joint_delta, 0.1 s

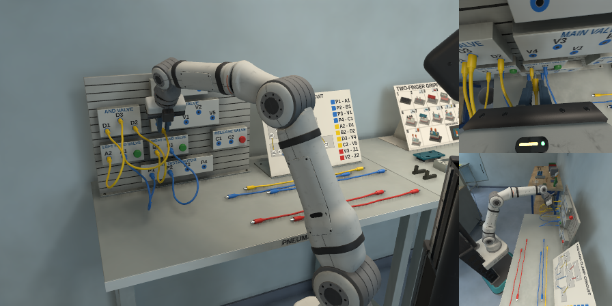R joints 28 21 73 -17 57 32, 617 -360 249, 32 -45 -83, -81 -58 0, 13. Torso joints 340. Base. Camera 149 679 606, 22 -90 -37, -97 -24 0

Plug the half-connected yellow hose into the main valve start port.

R502506491503500494488
